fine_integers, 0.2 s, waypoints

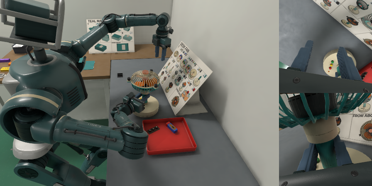R 442 125 95, 70 72 0, 72 -70 0, 29. L 549 308 231, -1 0 -100, 47 -88 -1, 46. Base. Camera 332 -642 673, 8 80 -59, 100 -10 1
44245,12531,9484,-17560,-7432,-17505,2863,54938,30785,23110,-30417,-7639,78,4582,0,0,0

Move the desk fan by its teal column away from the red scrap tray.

44416,12502,9478,-18634,-5963,-18630,0,54930,30797,23085,-30419,-7642,80,4582,-15,7,-1
